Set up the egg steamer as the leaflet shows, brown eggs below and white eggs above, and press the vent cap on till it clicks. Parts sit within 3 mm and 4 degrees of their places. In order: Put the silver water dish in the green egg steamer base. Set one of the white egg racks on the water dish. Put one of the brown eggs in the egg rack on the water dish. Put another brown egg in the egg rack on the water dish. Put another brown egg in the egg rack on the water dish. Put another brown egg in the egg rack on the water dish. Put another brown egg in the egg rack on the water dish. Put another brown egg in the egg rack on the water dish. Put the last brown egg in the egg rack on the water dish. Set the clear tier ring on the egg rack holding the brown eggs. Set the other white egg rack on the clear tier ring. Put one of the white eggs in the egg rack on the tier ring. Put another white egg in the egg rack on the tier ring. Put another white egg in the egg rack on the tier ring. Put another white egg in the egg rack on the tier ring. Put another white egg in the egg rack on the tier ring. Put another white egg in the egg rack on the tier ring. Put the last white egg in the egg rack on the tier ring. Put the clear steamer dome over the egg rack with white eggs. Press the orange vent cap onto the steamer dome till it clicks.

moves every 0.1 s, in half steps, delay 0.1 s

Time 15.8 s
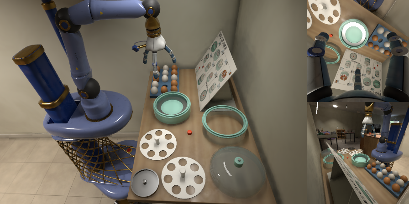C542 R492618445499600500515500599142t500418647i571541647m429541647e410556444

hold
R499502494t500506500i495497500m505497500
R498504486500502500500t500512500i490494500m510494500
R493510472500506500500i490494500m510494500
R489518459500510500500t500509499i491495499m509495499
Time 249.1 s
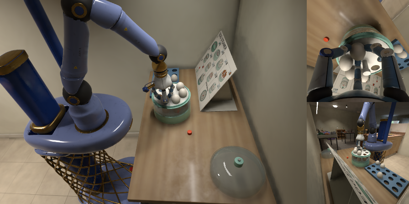C542 R495655429500600505491495599037t500473647i523513647m477513647e442534404

Rt500499500i500501500m499500500
Ri501501500
Rt500498500i501501500m498501500
Rt500498500i502501500m498501500
Rt500497500i502501500m498501500
Rt500498500
Rm499501500
hold
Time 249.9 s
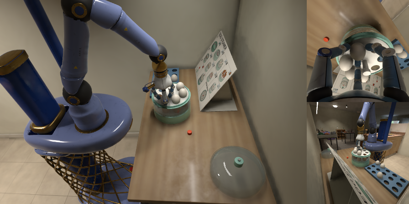C542 R495655429500600505491495599045t500469647i526515647m473515647e442534404

Ri501500500
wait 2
R500490500
R498480501
R499466503
R501454502
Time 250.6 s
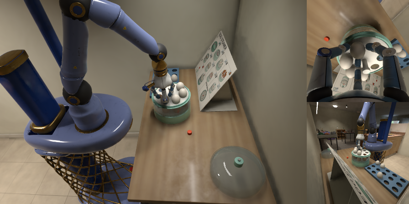C542 R495652429500600505491495599046t500469647i527515647m473515647e438533404

R498450505
R495456513
R489474536498500501500
R479492563
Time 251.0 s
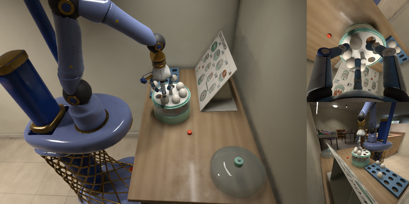C542 R494642431501600505491495599046t500469647i527515647m473515647e432531405

R475502581498500501500
R471504587498500501500
R468506591498500501500
R469506593498500501500
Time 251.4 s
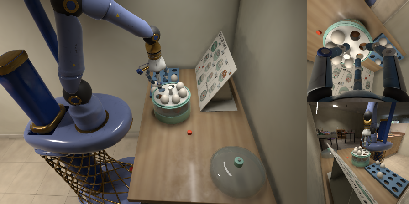C542 R488642449500600503491497600046t500469647i527515647m473515647e435532410

R471506596498500501500
R472506593
R474510585500500500500
R480516574498498501500
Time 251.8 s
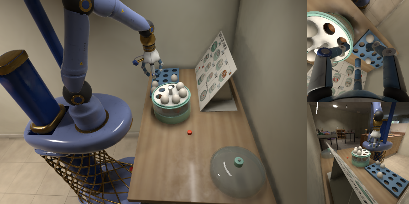C542 R481644470500600501491499600046t500469647i527515647m473515647e440535419

R486524553
R490532534
R493538519
R496540511
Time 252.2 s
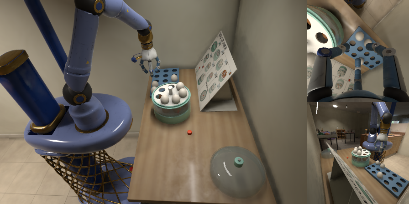C542 R478650480499600499490501600046t500469647i527515647m473515647e446539426

R498542505
R499544503
R498544501
R499544498
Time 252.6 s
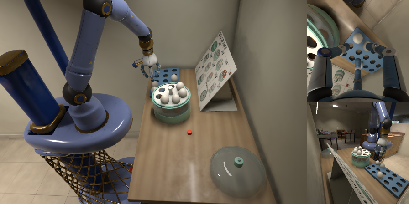C542 R478660482499600500490500600046t500469647i527515647m473515647e450543430

R499544498
R500542500
R502532499
R502522499
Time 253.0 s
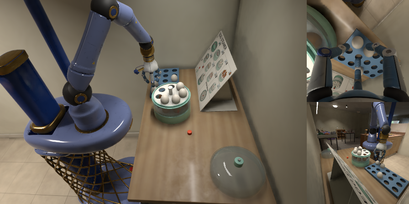C542 R478669482499600500490500600046t500469647i527515647m473515647e454547433

R503510501
hold
hold
hold
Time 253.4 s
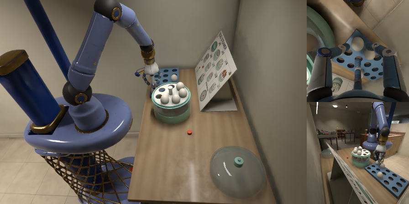C542 R478671482499600500490500600046t500469647i527515647m473515647e454548434

hold
R499506498
R499514498
R499522498
R499526498
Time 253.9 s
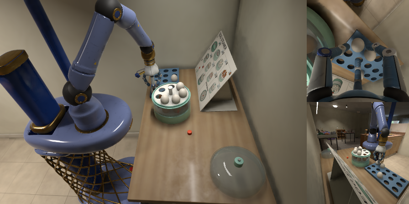C542 R478674482499600500490500600046t500469647i527515647m473515647e455549434

R499526498
R499526498
R499522498
R500518500
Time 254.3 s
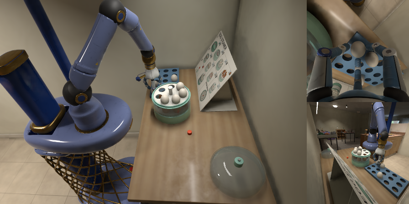C542 R478679481499600500490500600046t500469647i527515647m473515647e457552437

R500510500
hold
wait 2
Rt500505500i495497500m505497500
hold
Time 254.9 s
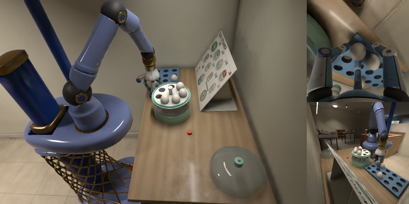C542 R478681481499600500490500600046t500469647i527515647m473515647e458553438

Rt500505500m505497500
Rt500505500i499500500m501500500
Rt500503499i495498498m505497498
Rt500506497i490495496m510494496
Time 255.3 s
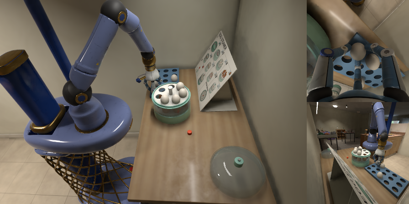C542 R478681481499600500490500600039t500474647i524514647m476514647e458553438

Rt500506497m511494495
hold
Rm510495496
hold
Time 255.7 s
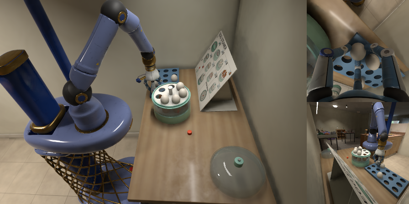C542 R478681481499600500490500600037t500474646i523513647m477513647e458553438

hold
R500490500
R500478500
R500464500
R500450500
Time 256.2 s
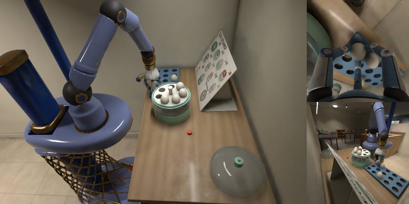C542 R478679481499600500490500600037t500474646i523513647m477513647e457552437

R501440497
R499434498
R500432500
R501432502
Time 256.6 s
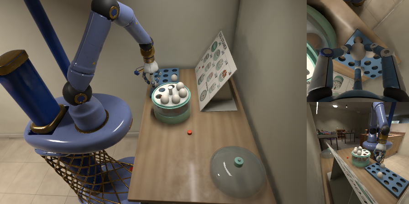C542 R478665481499600500490500600037t500474646i523513647m477513647e450544430

R502434499
R504434498
R510434493
R516436488
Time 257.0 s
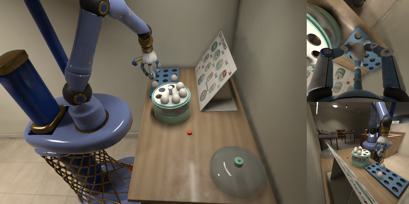C542 R479650481500600500490500600037t500474646i523513647m477513647e444538424

R526444476500496500500
R536452465500490500500
R552464451498486501500
R566480439498484501500
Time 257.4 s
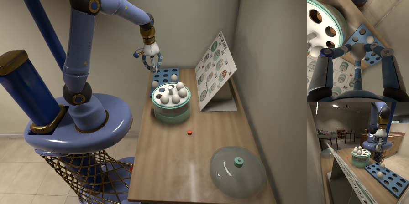C542 R486638474500600501485499599037t500474646i523513647m477513647e442536418

R570492438500482500500
R564498440500484500500
R551506453500488500500
R540514468499492498500
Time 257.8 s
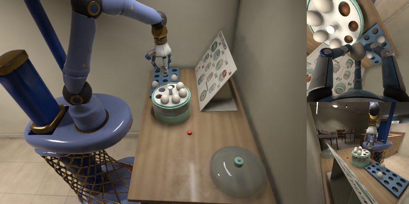C542 R500636461499600500473499596037t500474646i523513647m477513647e447537413

R523526482499496498500
R509534491
R503536496
R497536499
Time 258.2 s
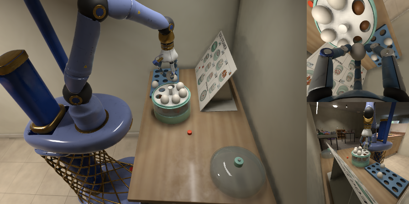C542 R504642458499600500470500595037t500474646i523513647m477513647e450539413

R498536501
R500536500
R499530498
R499522498
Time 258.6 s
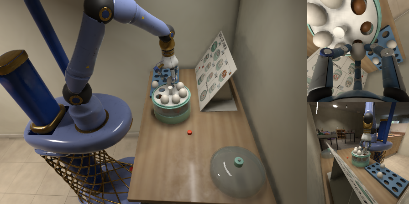C542 R504650458499600500470500596037t500474646i523513647m477513647e454541414

hold
R500502500
hold
Ri490496496m509496497
hold
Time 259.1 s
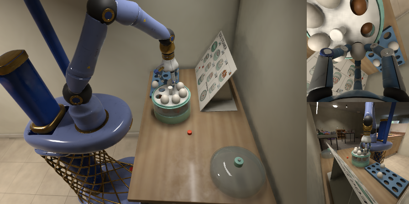C542 R504653458499600500470500596037t500474646i523513647m477513647e455542414

hold
R500500500
R501502502
R503504501
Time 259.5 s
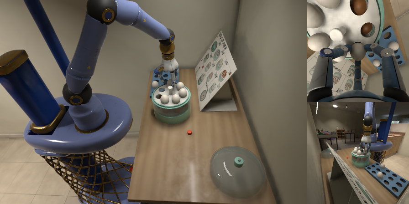C542 R504653458499600500470500596037t500474646i523513647m477513647e455542415

R502504499
R499504498
R497504499
R498504501
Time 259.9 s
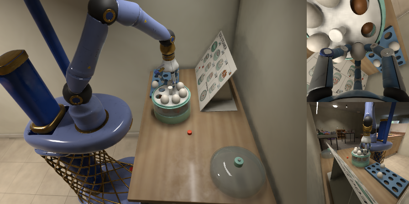C542 R504654458499600500470500596037t500474646i523513647m477513647e456543415

R500504500
hold
R500502500
R500502500
R500500500
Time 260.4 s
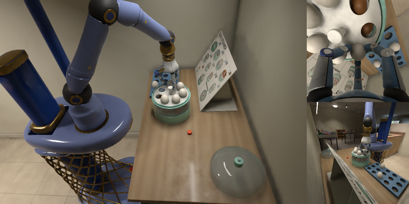C542 R504655458499600500470500596039t500473646i524514647m476514647e456543415

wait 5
Ri491496497m509497497
Rt500503499i496498499m505498499
Rt500499500i500500501m500500501
Ri501500500m499500500
Rt500498500i501501500m499501500
Rt500498500i502501499m498501499
Rt500497500
Rt500498500i502501500m498501500
Ri501501500
Rt500499500
hold
hold
R500490500
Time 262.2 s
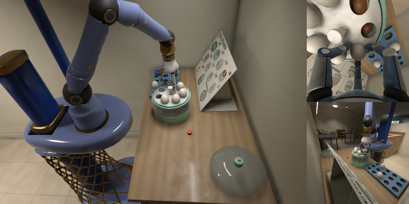C542 R504655458499600500470500596045t500469646i526515647m473515647e456543415

R500480500
R500466500
R501456502
R499450503
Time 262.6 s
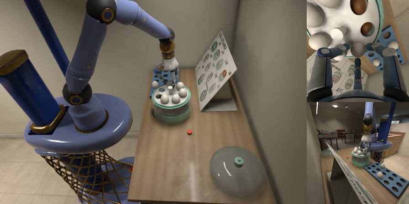C542 R504651458500600500470500596045t500469646i527515647m473515647e454541414

R495454509
R483470528500496500500
R469490550498494501500
R458508565498494501500
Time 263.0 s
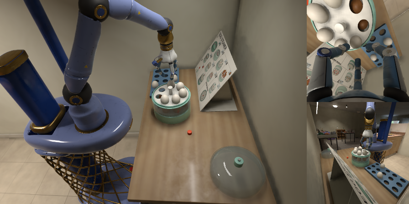C542 R502642462500600500469500595045t500469646i527515647m473515647e450539415

R451518574501494502500
R448526576501494502500
R449534573500494500500
R452542572502494499500
